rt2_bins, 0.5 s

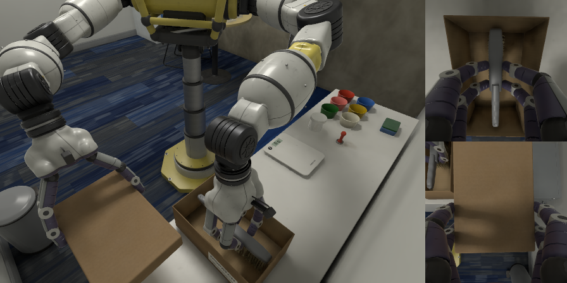R 995 15 177, 26 39 -88, 84 -55 0, 193, tips 30 -114 234, 29 104 236, -29 107 236, -29 -116 232. L 933 395 87, 7 12 -99, 84 -55 -1, 29, tips 29 26 234, 29 -29 234, -29 -28 234, -29 27 234. Camera 1281 392 754, -72 -15 -67, -21 98 0

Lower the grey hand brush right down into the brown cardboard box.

0 128 128 128 128 128 128 30 128 128 128 128 128 128 128 128 128 128 128 128 128 128 110 128 128 128 235 128 145 135 128 105 138 128 104 138 128 151 138
